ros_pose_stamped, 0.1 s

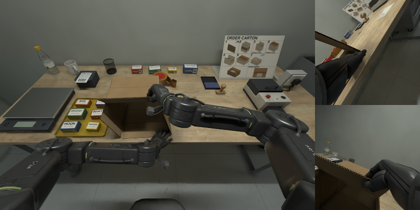R 488 35 1115, 36 49 -79, 90 6 44, 0, tips 12 32 105, 16 42 104, 4 43 105, -11 43 102, -24 42 92. L 380 -18 866, 6 -3 -100, -90 44 -7, 25, tips 46 -87 62, 22 -120 82, 4 -129 85, -15 -122 82, -34 -104 71. Base. Head 0 49. Camera 130 0 1477, 66 0 -75, 0 -100 0
right_pose: {position: {x: 0.4881, y: 0.0346, z: 1.1146}, orientation: {x: -0.605, y: -0.728, z: -0.320, w: 0.022}}
right_gripper: {position: 0.0000}
right_thumb: {thumb_x: 0.0123, thumb_y: 0.0322, thumb_z: 0.1047}
right_index: {index_x: 0.0165, index_y: 0.0422, index_z: 0.1038}
right_middle: {middle_x: 0.0040, middle_y: 0.0428, middle_z: 0.1054}
right_ring: {ring_x: -0.0106, ring_y: 0.0434, ring_z: 0.1023}
right_little: {little_x: -0.0239, little_y: 0.0419, little_z: 0.0917}
left_pose: {position: {x: 0.3803, y: -0.0181, z: 0.8661}, orientation: {x: -0.530, y: 0.847, z: -0.029, w: 0.018}}
left_gripper: {position: 0.0248}
left_thumb: {thumb_x: 0.0463, thumb_y: -0.0874, thumb_z: 0.0624}
left_index: {index_x: 0.0225, index_y: -0.1204, index_z: 0.0816}
left_middle: {middle_x: 0.0041, middle_y: -0.1293, middle_z: 0.0852}
left_ring: {ring_x: -0.0151, ring_y: -0.1221, ring_z: 0.0818}
left_little: {little_x: -0.0339, little_y: -0.1037, little_z: 0.0712}
base: {forward: 0.0000, left: 0.0000, turn_left: 0.000}
head: {pan: 0.000, tilt: 0.849}

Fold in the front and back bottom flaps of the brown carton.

right_pose: {position: {x: 0.4874, y: 0.0638, z: 1.1020}, orientation: {x: -0.609, y: -0.725, z: -0.320, w: 0.024}}
right_thumb: {thumb_x: 0.0166, thumb_y: 0.0652, thumb_z: 0.0861}
right_index: {index_x: 0.0165, index_y: 0.0332, index_z: 0.0998}
right_middle: {middle_x: 0.0042, middle_y: 0.0338, middle_z: 0.1006}
right_ring: {ring_x: -0.0099, ring_y: 0.0396, ring_z: 0.1007}
right_little: {little_x: -0.0224, little_y: 0.0381, little_z: 0.0899}
left_pose: {position: {x: 0.3790, y: -0.0180, z: 0.8620}, orientation: {x: -0.528, y: 0.849, z: -0.017, w: 0.009}}
left_gripper: {position: 0.0097}
left_thumb: {thumb_x: 0.0461, thumb_y: -0.0874, thumb_z: 0.0625}
left_index: {index_x: 0.0225, index_y: -0.1194, index_z: 0.0818}
left_middle: {middle_x: 0.0068, middle_y: -0.1173, middle_z: 0.0963}
left_ring: {ring_x: -0.0151, ring_y: -0.1221, ring_z: 0.0819}
left_little: {little_x: -0.0341, little_y: -0.1047, little_z: 0.0706}
base: {forward: -0.0001, left: 0.0000, turn_left: 0.000}
head: {pan: -0.002, tilt: 0.849}
